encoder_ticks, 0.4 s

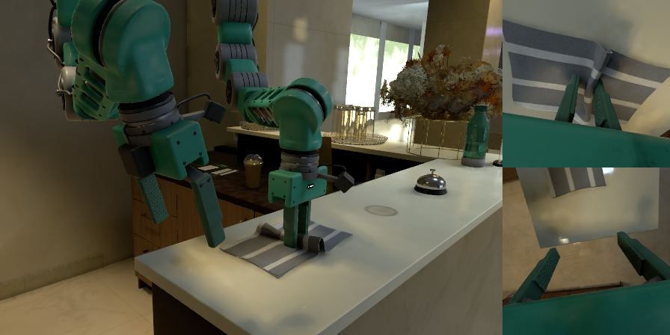R joints 27 -30 70 67 137 150 14, 385 -352 331, 3 32 -95, 100 -10 0, 104. L joints -40 9 40 45 142 115 -4, 424 -117 230, 0 0 -100, -10 -99 0, 24. Torso joints 610. Base. Camera 734 -697 515, -56 80 -22, 81 58 2
2356,1710,2847,2810,3608,3752,2203,104,1594,2153,2502,2555,3664,3352,2003,24,610,0,0,2048

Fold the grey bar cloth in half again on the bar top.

2356,1709,2848,2810,3608,3753,2203,104,1596,2150,2496,2556,3671,3343,2006,9,610,0,0,2048
